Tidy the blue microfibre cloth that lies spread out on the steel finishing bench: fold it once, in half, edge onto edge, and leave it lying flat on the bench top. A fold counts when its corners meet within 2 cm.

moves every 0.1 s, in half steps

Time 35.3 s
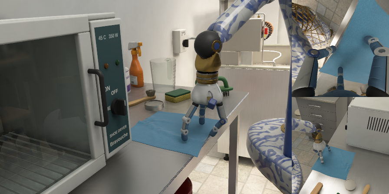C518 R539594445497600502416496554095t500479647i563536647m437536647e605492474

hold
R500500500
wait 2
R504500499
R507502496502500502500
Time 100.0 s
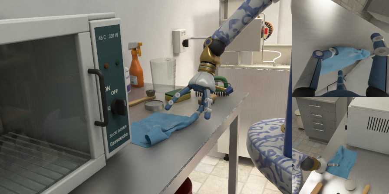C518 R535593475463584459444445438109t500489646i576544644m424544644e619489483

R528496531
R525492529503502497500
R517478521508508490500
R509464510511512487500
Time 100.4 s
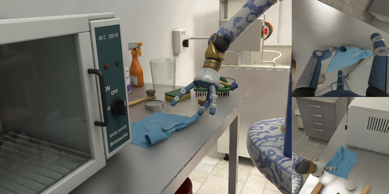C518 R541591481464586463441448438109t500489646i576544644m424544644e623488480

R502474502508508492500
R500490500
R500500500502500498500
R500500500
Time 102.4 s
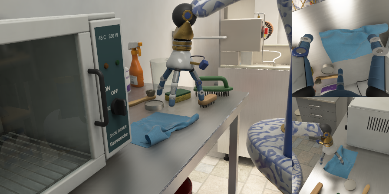C518 R522575471489599494402488482142t500418647i571541647m429541647e606492486

R471502490502528481500
R472504492502528483500
R472504494502528483500
R470506493500528484500
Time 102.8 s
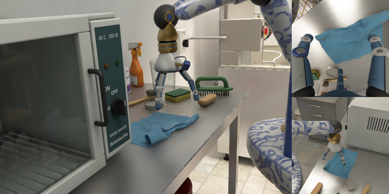C518 R516575469502600496400502503142t500418647i571541647m429541647e592498488

R470508495500526484500
R472508494502526483500
R472508494500526484500
R472510494498526484500
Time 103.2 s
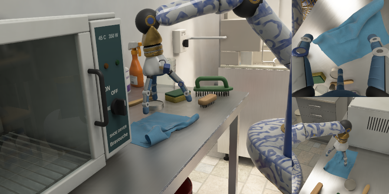C518 R509577468514599495404515523142t500418647i571541647m429541647e579507488

R472518496497524486500
R475524498497524488500
R477528497496524491500
R477532499496524491500
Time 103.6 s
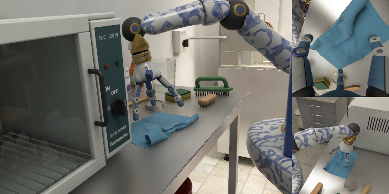C518 R504582467522597489412525540142t500418647i571541647m429541647e570515488

R477532499496522491500
R479530499496518493500
R490518500497512497500
hold
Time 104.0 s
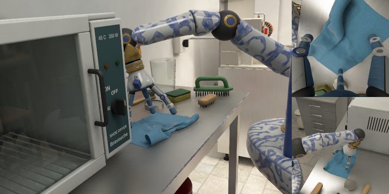C518 R500588467526595483420531551142t500418647i571541647m429541647e564523488

R500498500500500500500
R500500500
hold
hold
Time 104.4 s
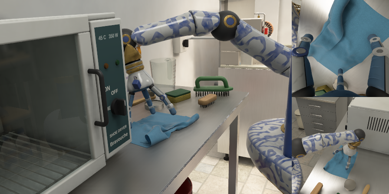C518 R500588467526595483420531551142t500418647i571541647m429541647e564523488

R500504500
R500510500
R502512500
R502510500
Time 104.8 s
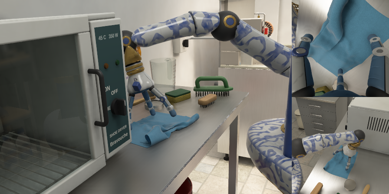C518 R500590467526595483420531551142t500418647i571541647m429541647e564523488

R502506500
hold
R502502500
hold
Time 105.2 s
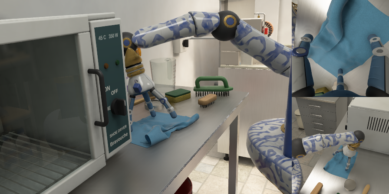C518 R500591467526595483420531551142t500418647i571541647m429541647e564523488

R500502500
R500502500
hold
R502500500
hold
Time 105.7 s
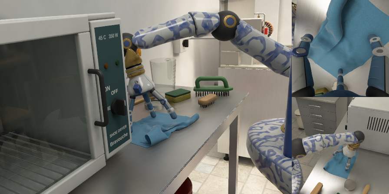C518 R500591467526595483420531551142t500418647i571541647m429541647e564523488

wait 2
R500500500
R500502500
R502502500
R502502500
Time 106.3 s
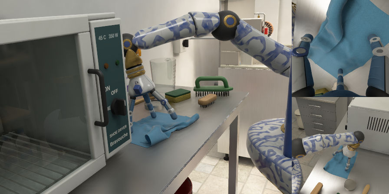C518 R501592467526595483420531551142t500418647i571541647m429541647e564523488

R502502500
R502502498
R507502494
R516504488
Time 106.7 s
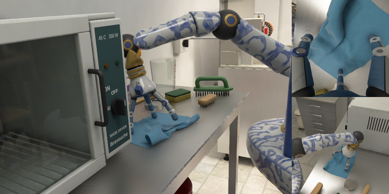C518 R502592466526595483419531551142t500418647i571541647m428541646e565522488

R525504484
R530500481
R532496480i500499500
R532494478
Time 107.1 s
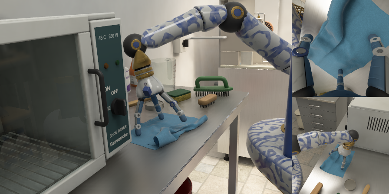C518 R508592462526595484419531551142t500418647i571541646m429541646e569516488

R532494478
R532496480
R532498480
R532500478
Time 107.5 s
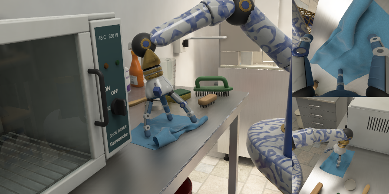C518 R515591457526595483419531551142t500418647i571541646m429541647e574511487

R534502478
R534502480
R529502481
R525502484
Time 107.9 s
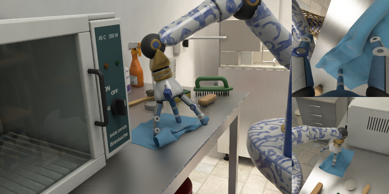C518 R522592453526595483419531551142t500418647i571541646m429541646e579507486

R520502487
R514504491
hold
hold
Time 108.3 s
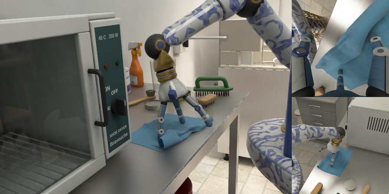C518 R524592451526595484419530551142t500418647i572541646m428541646e580505485

hold
Ri499500501
Rm502499501
R500496500m503499501
R500490500
R497484503i499500500m501500501
R493482506m499500500
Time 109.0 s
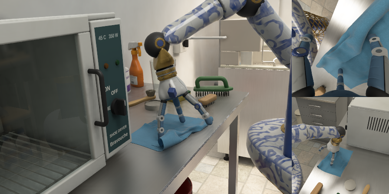C518 R524590451526595483419531551142t500418647i571541647m430541647e581505485

R479484515
R457488528
R443496540500500498500i501500500
R438504543
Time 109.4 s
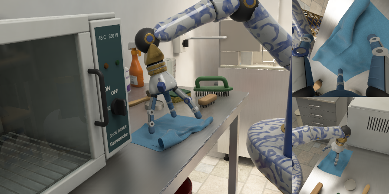C518 R516588457527595483420532551142t500418647i571541647m429541647e576510487

R448510534
R470514519
R488514509
R495514505
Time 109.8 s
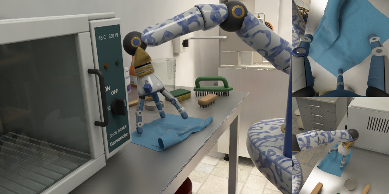C518 R508590462527595483420532551142t500418647i571541647m429541647e569516488

R498512502
hold
hold
hold
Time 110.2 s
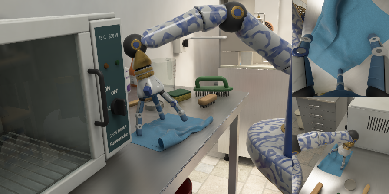C518 R508592462527595483420531551142t500418647i571541647m429541647e569516488

Rm500501500
R500502500
R502504498
R502504498m501500500
R502506500i499500500
hold
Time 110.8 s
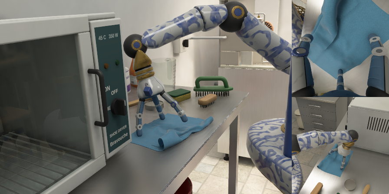C518 R508592462526595484420531551142t500418647i572541647m428541646e569516488

R500504500
Rm502500501
R502504500
R505504497i498500500
R511504493m503499501
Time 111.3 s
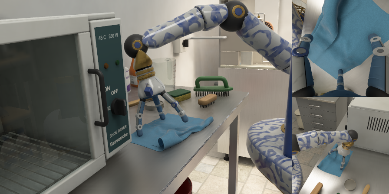C518 R509592462526595484420531551142t500418647i572541646m428542646e570516488

R516504490
R520502487i498500501
R519500485
R519500485m503498501
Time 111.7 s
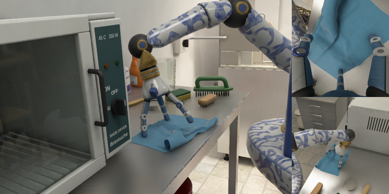C518 R512592459526595484420531551142t500418647i571542646m429541646e572513487

R522500487
R522498487m503499501
R522498487i499499501m502499501
R520498487m501500501
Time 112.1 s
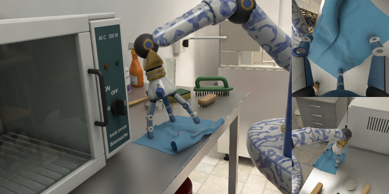C518 R517592456526595483420531551142t500418647i570541647m431540647e575510487

R520500487i500499500m500500501
R520502487i501500500m498501500
R520502487
R516502490
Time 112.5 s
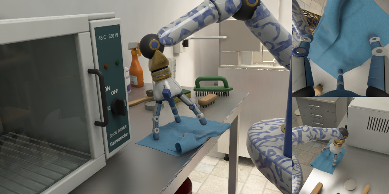C518 R521592453526595484420531551142t500418647i571541647m428542647e578507486

R511500493m501499500
R509500494
Ri499499500
hold
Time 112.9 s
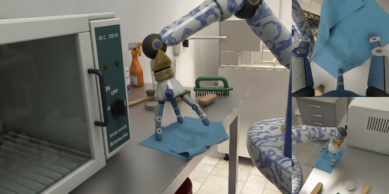C518 R522592452526595483420531551142t500418647i571541647m429541647e579506485

hold
hold
hold
hold
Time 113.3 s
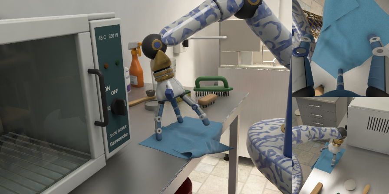C518 R522592452527595483420531551142t500418647i571541647m429541647e579506486

hold
Ri500501500
hold
hold
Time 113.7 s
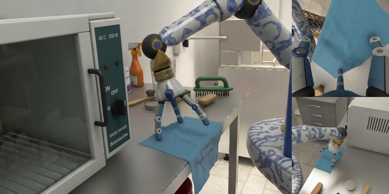C518 R522592452527595483420531551142t500418647i571541647m429541647e579506486

hold
hold
hold
Rm501501500
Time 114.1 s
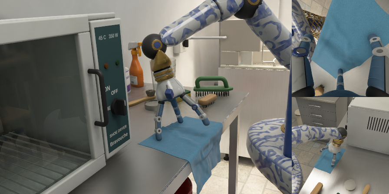C518 R522592452527595483420531551142t500418647i571541647m429541647e579506486

hold
hold
hold
hold
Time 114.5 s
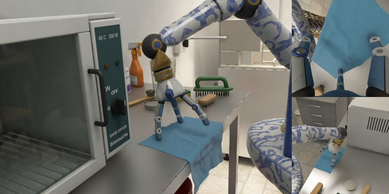C518 R522592452527595483420531551142t500418647i571541647m429541646e579506486

hold
hold
hold
hold
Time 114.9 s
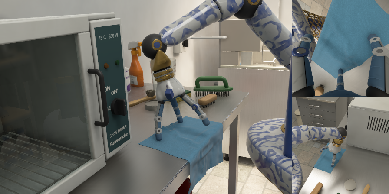C518 R522592452527595483420531551142t500418647i571541647m429541646e579506486

hold
hold
hold
hold
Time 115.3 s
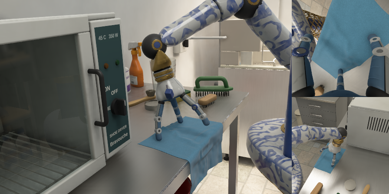C518 R522592452527595483420531551142t500418647i571541647m429541646e579506486

hold
Ri500499500m500500501
R500502500
R502504500
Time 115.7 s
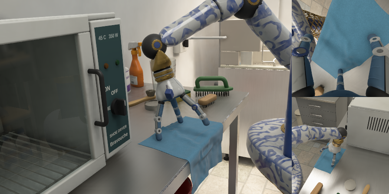C518 R522592452527595483420531551142t500418647i571541647m428541647e579506485

Rm501500500
R500502502i500501500
R495504503498498500500
R491504506498496500500
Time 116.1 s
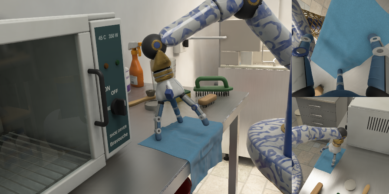C518 R522592453526595484419531550142t500418647i572541646m427540647e579507486

R488504509m502501500
R484506512500498500500m503501500
R485508514500496500500i499501500m503502500
R485508514
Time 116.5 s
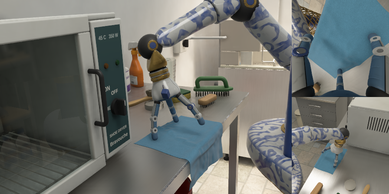C518 R519592455526595485418530548142t500418647i573540646m428539646e577508486

R483510514498496498500i498502500
R482510512498496498500i497502501m503504501
R482510512498496498500
R485510514m504505501
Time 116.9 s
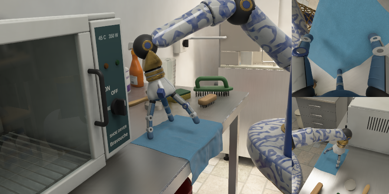C518 R515592458527595485416530546142t500418647i573540646m427539646e574511487

R487510513498498498500i496502501m505505501
R488510511498498498500m506506501
R490510509498498498500
R493510506i496503501
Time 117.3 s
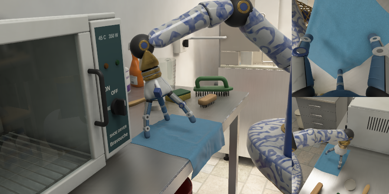C518 R513592459526595486416530545142t500418647i572540646m427541646e573512487

Ri496503501m506505501
Rm507504501
Ri495502501
hold
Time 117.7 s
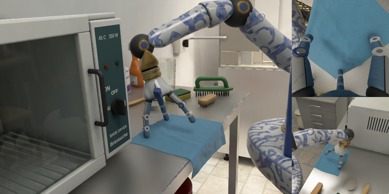C518 R513592460526596486416530545142t500418647i572541646m428542646e573512487

Rm507503502
hold
Rm508503502
hold
R500512500497498497500m508502502
Ri495501501
Rm508502502
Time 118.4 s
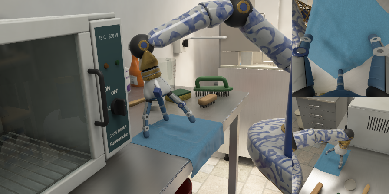C518 R513592460526596486416529545142t500418647i571542646m428542646e573513487

R497508503
R493506506497496495500m509502503
R490506509
R490508509495496497500m506501502
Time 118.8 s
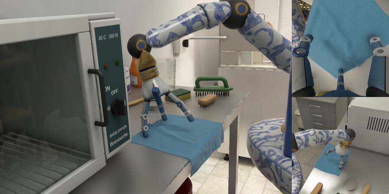C518 R512592460527595486415531544142t500418647i570542647m430542647e571514487

R488510509495496497500
R486510511i498500501
R484510512498496498500i499500501m504504500
R484510512498496498500i499500501m503504500
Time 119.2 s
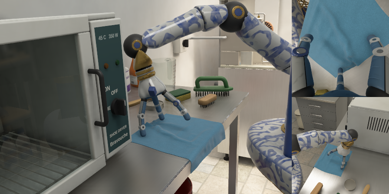C518 R509592463528595487415531542142t500418647i569541647m432539648e569517487

R486510509i499501501m502505500
R486510511496496499500m502505500
R486510511i499502500m502505499
R488510509498496498500m502504499
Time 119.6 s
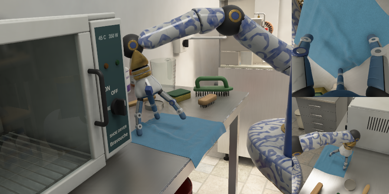C518 R506592465528595487414531540142t500418647i570541648m430541647e567519488

R491510506i500501500
R493510506
R495508505i499501500
Rm502503501
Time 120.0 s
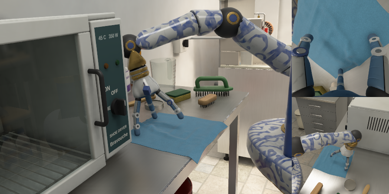C518 R505592466528595488413531539142t500418647i572541647m430541646e566521488

Ri498501500
hold
R500500500500500500500i498501500m502503500
R500498500
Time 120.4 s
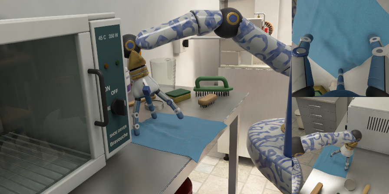C518 R504592466528595488413530539142t500418647i571541647m430543647e566520487

R500496502495500497500m501501500
R504488501496500499500m499499500
R508478500500502502500i501499500m498498500
R531462493504504509500i502499500m498497500
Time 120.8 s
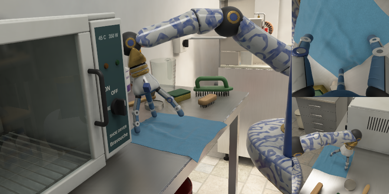C518 R505589466528595487413531539142t500418647i569542647m430543647e567519488

R559450489506508515500
R585454485508510519500
R591472487510510518500
R597488492510508516500
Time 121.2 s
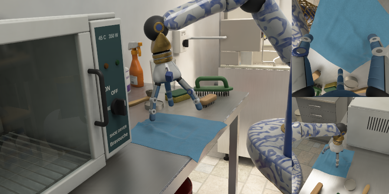C518 R521581463514599492413516546142t500418647i571541647m429541647e588500486

R602496497510506516500
R600500500510506518500
R596504498510506518500
R584508499510506516500
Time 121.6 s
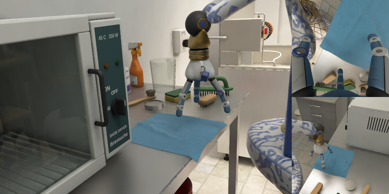C518 R542581463500600499414500551142t500418647i571541647m429541647e616489478

R569512498509504514500
R557520499509504512500
R549526499509502510500
R540530497507502511500
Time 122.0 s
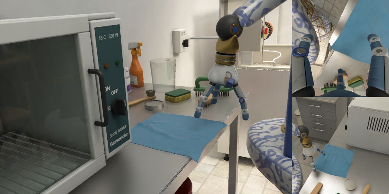C518 R554586462489599506416487553142t500418647i571541647m429541647e633488470

R532534497507502511500
R520524499506500507500
R508510500
hold
